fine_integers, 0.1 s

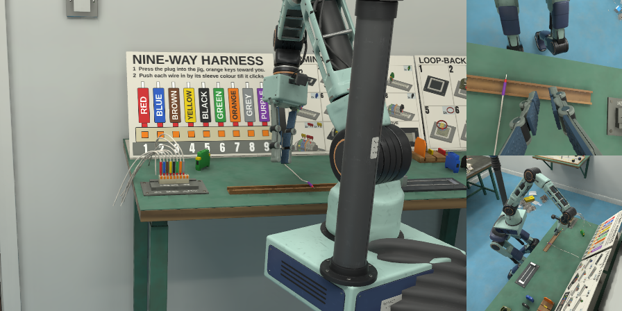R 418 -111 86, -32 24 -92, -1 97 26, 20. Base. Camera -752 818 520, 79 -54 -28, -55 -83 5
41820,-11119,8563,781,-28003,-3624,2000,0,0,0

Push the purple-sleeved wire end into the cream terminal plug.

40576,-14062,7563,-2217,-25870,-2384,2001,-25,-10,-1
